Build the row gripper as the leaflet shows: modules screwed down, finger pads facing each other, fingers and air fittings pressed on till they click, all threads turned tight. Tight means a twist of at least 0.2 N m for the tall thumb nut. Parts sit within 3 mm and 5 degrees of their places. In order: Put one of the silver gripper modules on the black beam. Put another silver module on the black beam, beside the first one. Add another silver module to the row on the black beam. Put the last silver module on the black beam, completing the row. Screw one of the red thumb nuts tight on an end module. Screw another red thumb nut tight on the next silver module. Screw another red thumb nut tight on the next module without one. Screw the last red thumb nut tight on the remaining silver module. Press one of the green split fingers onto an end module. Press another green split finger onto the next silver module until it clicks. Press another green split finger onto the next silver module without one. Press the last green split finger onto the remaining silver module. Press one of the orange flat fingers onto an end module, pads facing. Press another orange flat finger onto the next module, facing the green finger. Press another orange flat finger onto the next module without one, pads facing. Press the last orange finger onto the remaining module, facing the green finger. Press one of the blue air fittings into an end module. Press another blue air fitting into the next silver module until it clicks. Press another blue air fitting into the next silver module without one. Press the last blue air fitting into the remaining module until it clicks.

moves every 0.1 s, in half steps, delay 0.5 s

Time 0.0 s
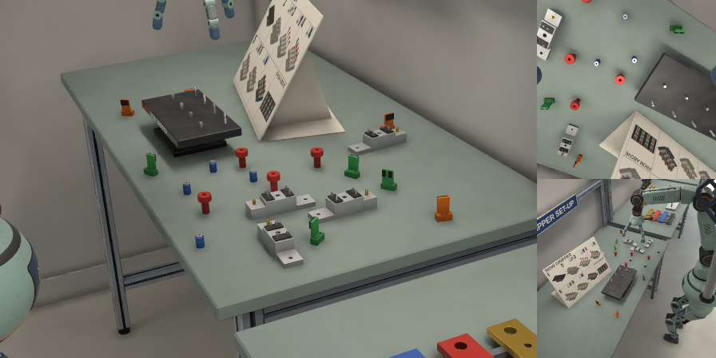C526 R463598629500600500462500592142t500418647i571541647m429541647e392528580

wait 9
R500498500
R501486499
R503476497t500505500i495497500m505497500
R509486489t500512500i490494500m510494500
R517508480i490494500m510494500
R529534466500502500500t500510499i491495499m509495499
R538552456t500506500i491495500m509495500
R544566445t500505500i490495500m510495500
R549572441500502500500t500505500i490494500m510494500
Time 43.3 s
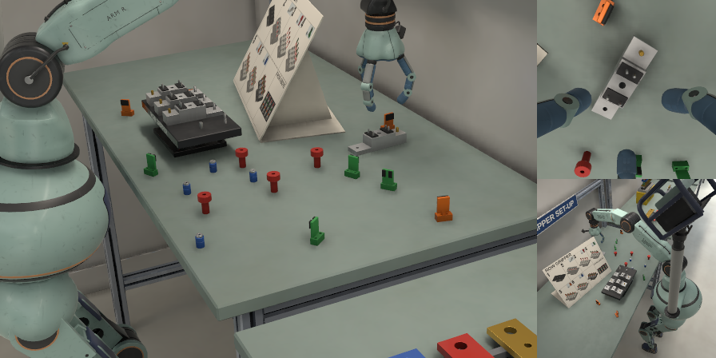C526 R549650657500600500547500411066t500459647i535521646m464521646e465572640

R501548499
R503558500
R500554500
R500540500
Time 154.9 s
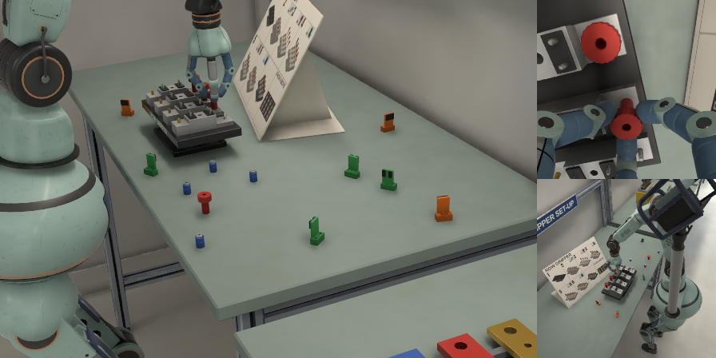C526 R461651677500600500583500445020t500482646i516508646m485509646e412527641

R500500500500614500500t500510495i487494493m512491493
R500500500500598500500t500504498i496498498m504497498
R500500500500576500500t500499500i501501500m499500500
R500500500500542500500t500497500i503502500m497501500
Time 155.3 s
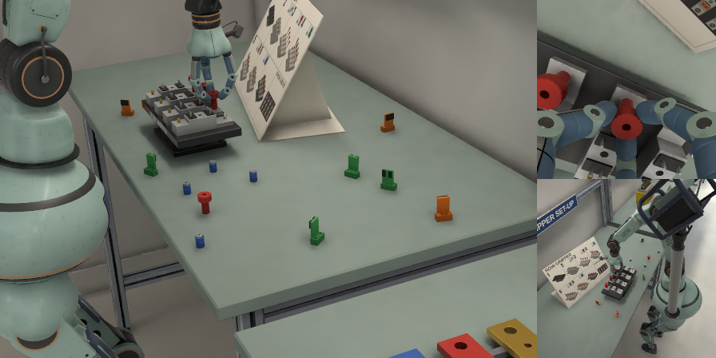C526 R461651677500600500511500401020t500482646i515509646m484509646e412527640

Rt500495500i504503500m496502500
R500500500500502500500i503502500
Rm497502500
R500500500500496500500
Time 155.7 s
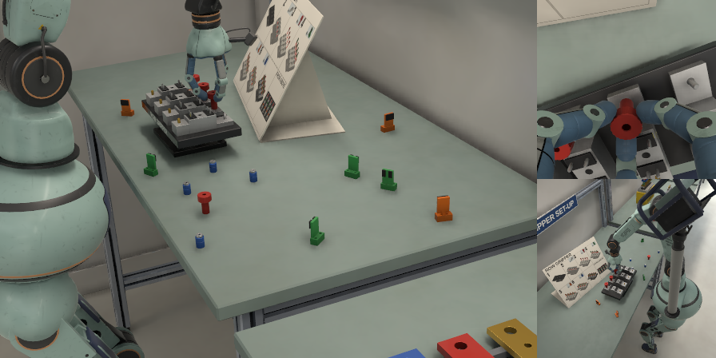C526 R461651677500600500442500418022t500481646i517509646m484510647e412527640

R500500500500470500500t500499500i501501500
R500500500500440500500
R500500500500412500500
R500500500500392500500
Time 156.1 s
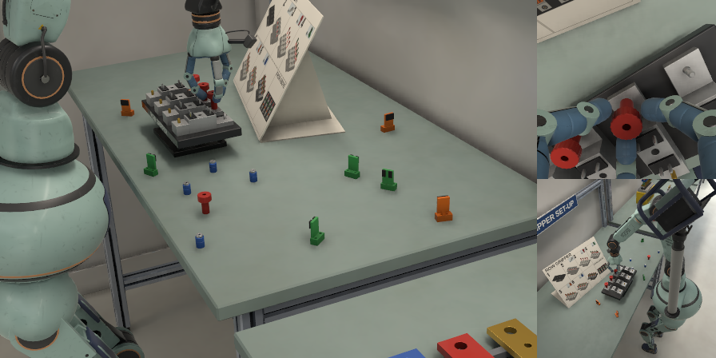C526 R461651677500600500437500422031t500477646i520511646m480511647e412527640

R500500500500386500500
R500500500500384500500
R501500499500382500500
R501500499500384500500
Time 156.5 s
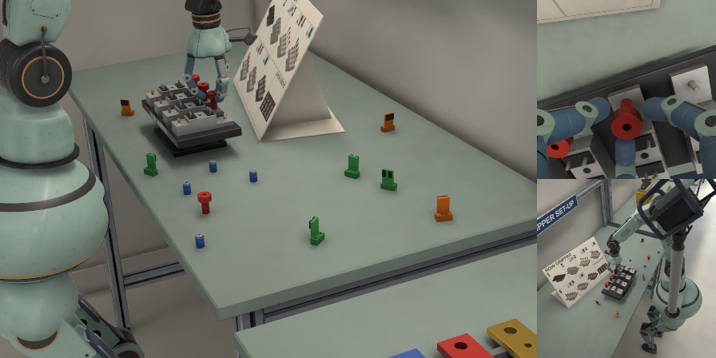C526 R461651677500600500474500404032t500476646i521512646m480511646e412527640

R500500500500384500500
R500500500500384500500
R500500500500384500500
R500500500500384500500
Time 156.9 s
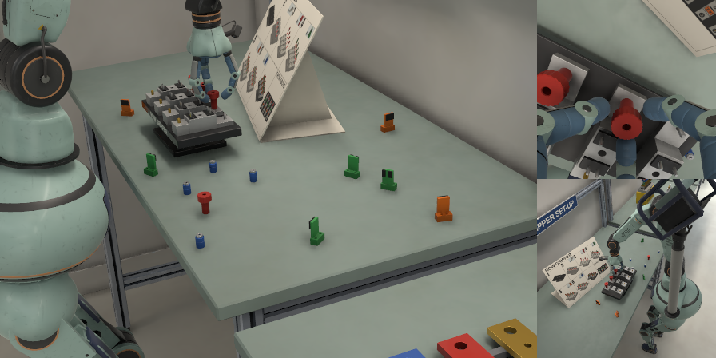C526 R462651677500600500557500418033t500476646i521512646m479512646e412527640

R500500500500384500500
R500500500500384500500
R500500500500384500500
R500500500500382500500
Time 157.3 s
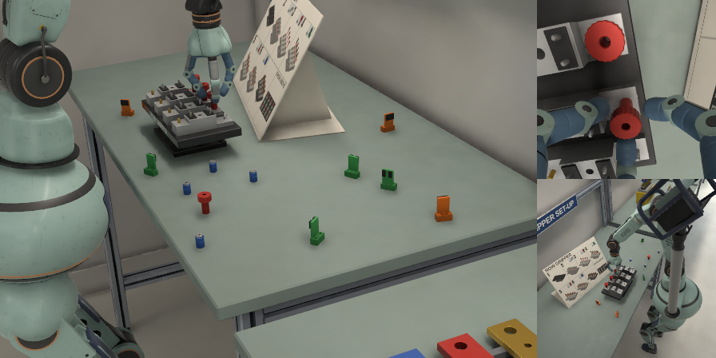C526 R462651677500600500600500491033t500476646i521512646m479512646e412527640

R500500500500384500500
R500500500500384500500
R500500500499384499500
R500500500499384499500
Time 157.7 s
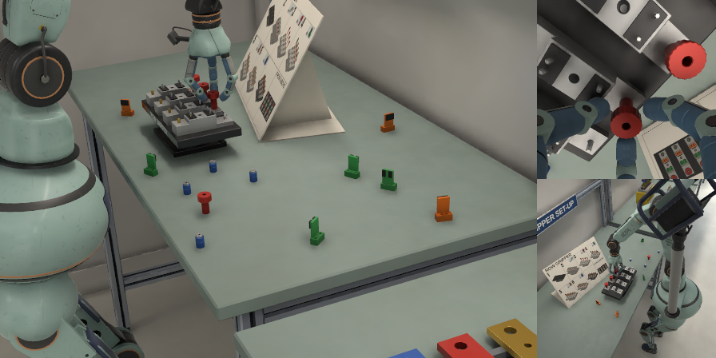C526 R462651677500600500571500570033t500476646i521512646m479512646e412527640

R500500500500384500500
R500500500500384500500
R500500500500384500500
R500502500499384499500i501500501
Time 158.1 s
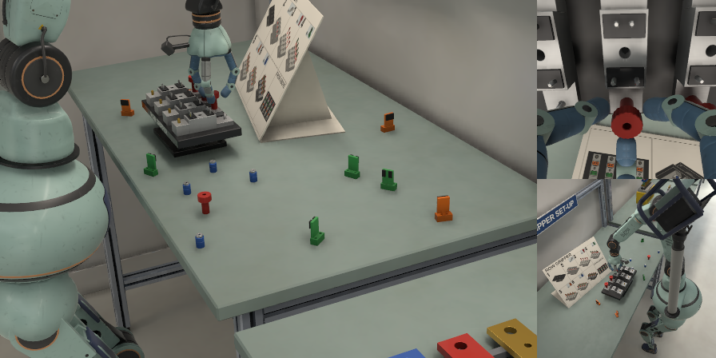C526 R462651677500600500492500600033t500476646i521512646m479512646e412527640

R500500500499384499500
R499500499500386500500t500504500i497498501m504498500
R500500500500402500500i496497500
R500500500500424500500t500504500i495497500m504498500
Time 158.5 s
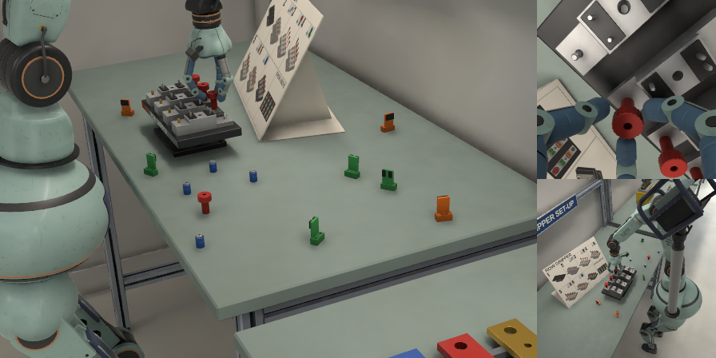C526 R462651677500600500418500558032t500476646i521512646m479512646e412527640

R500500500500458500500t500505500i495497500m504497500
R500500500500492500500i495497500m504497500
R500500500500528500500t500505500i500499499m500500499
R500500500500560500500t500504498i493495496m507497497
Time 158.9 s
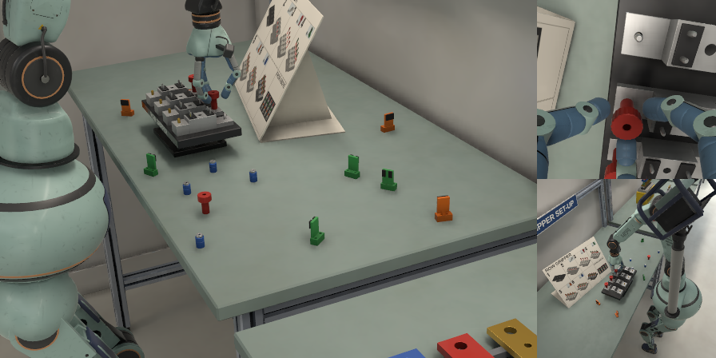C526 R462651677500600500402500480028t500478646i519511647m481511647e412527640

R500502500500590500500t500509495i486492492m513492493
R500502500500608500500t500513492i480489488m519488489
R500500500500614500500t500513493i480490489m517489490
R500500500500616500500
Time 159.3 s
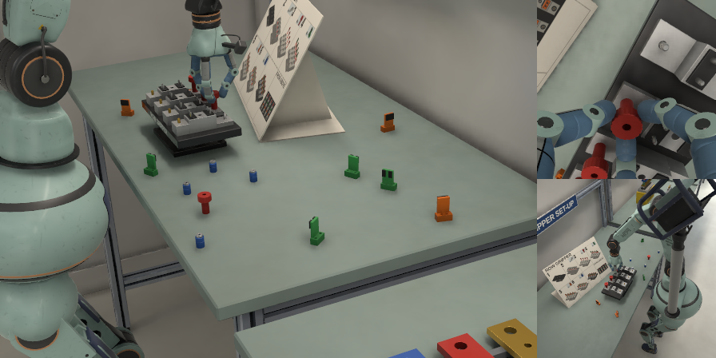C526 R461651677500600500404500470023t500481647i517509648m483510647e412527640

R500498500500616500500
R500498500500616500500i481491490
R500500500500616500500
R500500500500618500500
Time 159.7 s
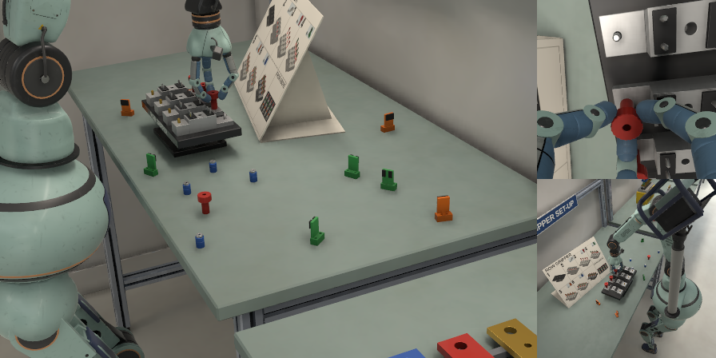C526 R461651677500600500410500544020t500482646i516508646m485509646e412527641

R500500500500616500500
R501500501500616500500
R500498500500618500500
R501498499500618500500
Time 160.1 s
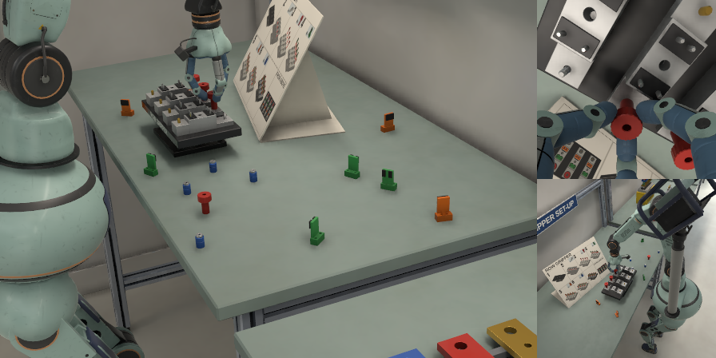C526 R461651677500600500475500597020t500482646i515509646m484509646e412527641

R501500499500616500500
R500500500501616499500
R501500499501616499500
R501500499501616501500
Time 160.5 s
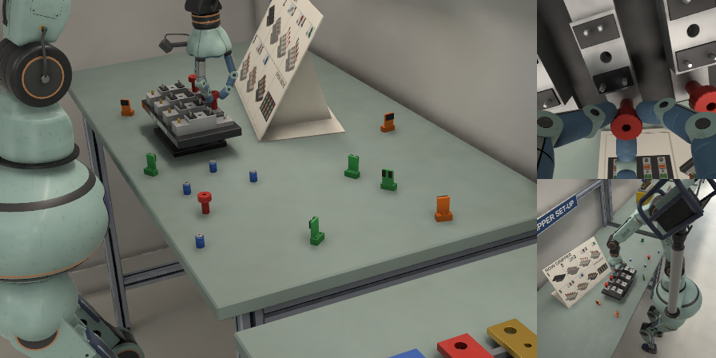C526 R461651677500600499559500581020t500482646i515509646m484509646e412527641

R500500500501616501500
R500500500500618500500
R500500500500614500500
R500500500500616500500
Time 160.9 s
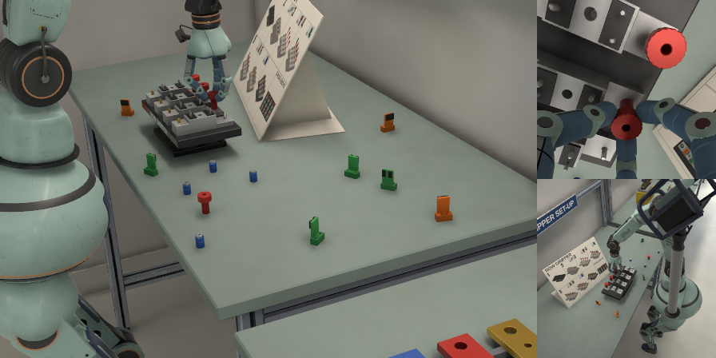C526 R461651677500600500600500506020t500482646i516509646m485509646e412527641

R501500499500618500500
R500500500500618500500
R500500500500616500500
R500500500500612500500t500510496i486494493m513492493
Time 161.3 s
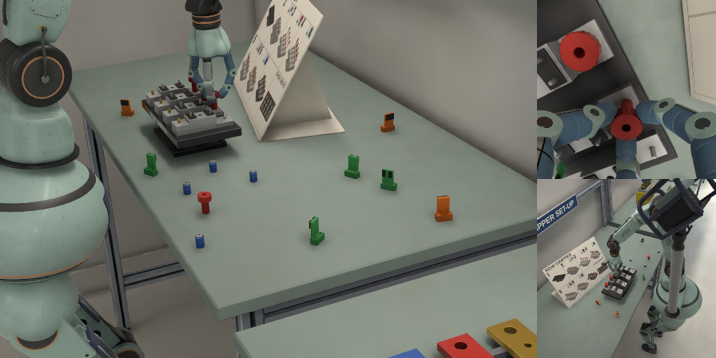C526 R461651677500600500570500428020t500482646i515509646m484509646e412527641

R500500500500598500500t500503499i495498498m504497498
R500500500500576500500t500499500i501500500m499500500
R500500500500544500500t500497500i503501500m497501500
Rt500496500i504502500m497502500
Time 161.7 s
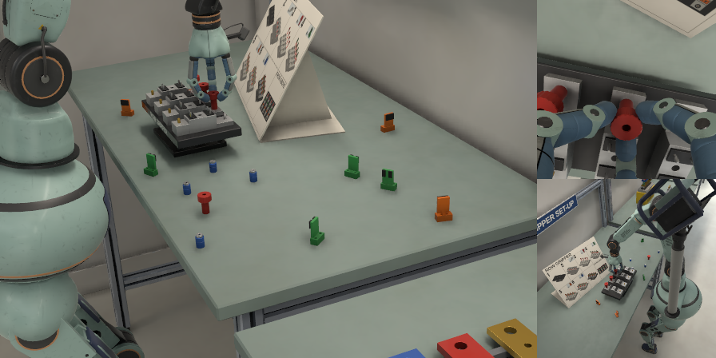C526 R461651677500600500490500401020t500482646i515509646m484509646e412527641

R500500500500502500500
Ri503502500m498501500
R500500500500496500500t500499500i502502500m498501500
R500500500500470500500t500499500
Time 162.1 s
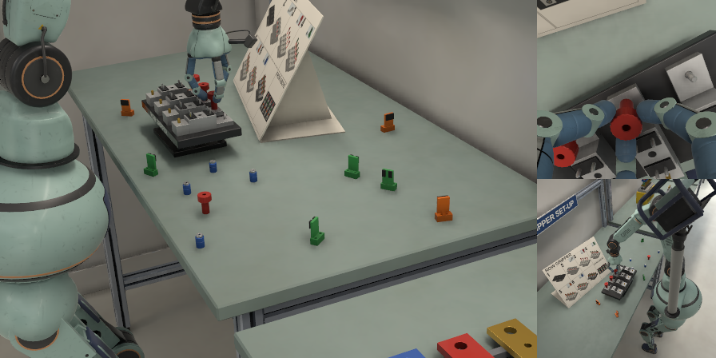C526 R461651677500600500438500422024t500480646i517509647m482510646e412527641

R500500500500438500500m499501500
R500500500500410500500t500499500
R500500500500392500500
R499500499500384500500m499503501
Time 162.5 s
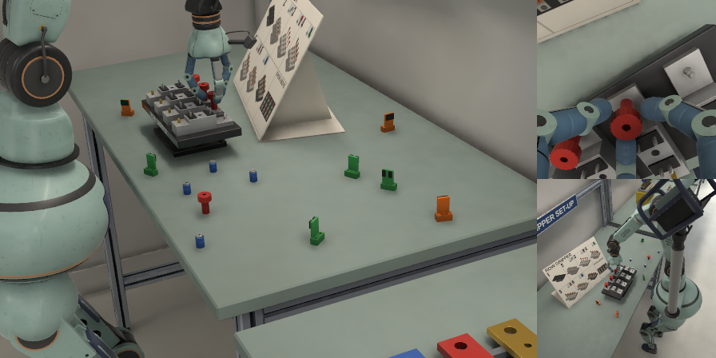C526 R461651677500600500438500422030t500477646i520511647m480511646e412527641

R500500500500382500500
R500502500500380500500
R500500500500380500500
R500500500500382500500
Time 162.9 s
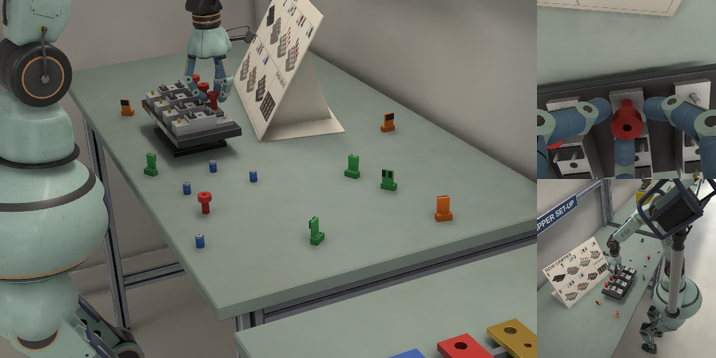C526 R462651677500600500496500400032t500476646i521512647m479511646e412527641

R500500500500382500500
R501500499500382500500
R500500500500380500500
R500500500500382500500
